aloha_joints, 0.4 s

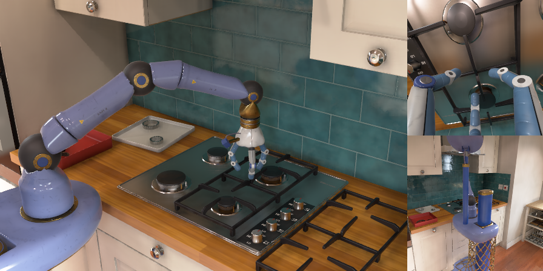R joints 25 54 -14 57 13 71 -84, 573 -322 84, 0 1 -100, 70 71 0, 59, tips 0 -38 146, 32 19 146, -32 19 146. Torso joints 595. Base. Camera -596 -1206 882, 67 61 -42, 66 -75 -3
[0.442, 0.936, -0.253, 1.001, 0.219, 1.232, -1.460, 0.41, 0.000, -0.038, 0.146, 0.032, 0.019, 0.146, -0.032, 0.019, 0.146, 0.595, 0.000, 0.000, 0.000]

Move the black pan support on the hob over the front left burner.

[0.448, 0.966, -0.247, 1.007, 0.221, 1.194, -1.464, 0.42, 0.000, -0.038, 0.146, 0.033, 0.019, 0.146, -0.033, 0.019, 0.146, 0.595, 0.000, 0.000, 0.000]
